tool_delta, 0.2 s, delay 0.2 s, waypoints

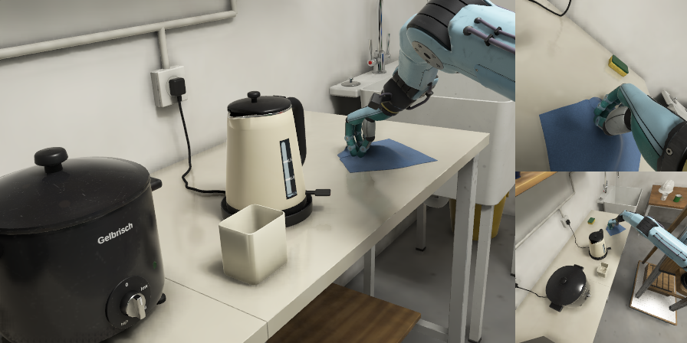R 213 441 1241, -9 99 9, -69 -13 71, 0, tips 15 41 123, 21 54 125, 4 56 125, -13 51 122, -28 54 109. Camera 1276, -3 36 93, 100 7 0

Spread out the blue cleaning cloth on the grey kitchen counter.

R500500502498500500503t500498501i500501500m500500500r500500500l500500500
